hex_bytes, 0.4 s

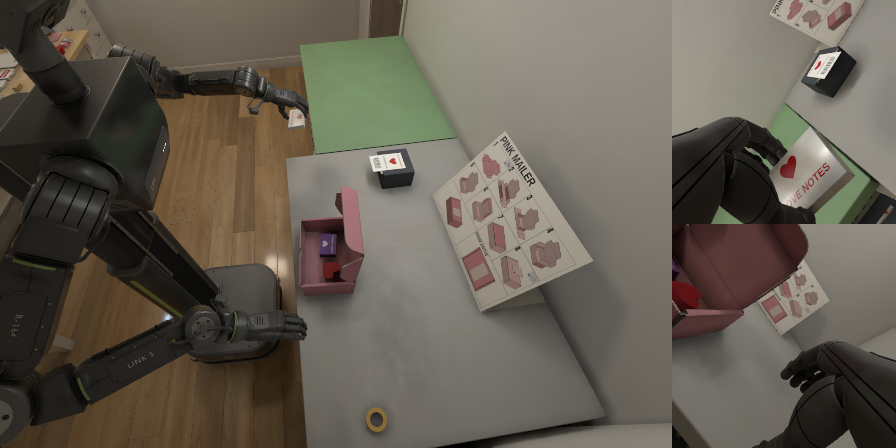R -134 749 201, 36 93 -11, 90 -32 29, 67, tips 13 -1 104, 18 79 106, 3 79 105, -10 79 102, -23 80 90. L -160 698 936, 22 95 24, -97 22 4, 52, tips 13 -9 105, 17 -73 105, 4 -74 105, -10 -70 102, -23 -69 92. Base. Camera 867, -2 83 56, 100 3 0

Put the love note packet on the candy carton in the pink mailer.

7FB7FF8038008008002BE8008008008008008008008008008008008008008008008047FD8008008008008918008008008008008008008008008008008008008008007FB5C69F9
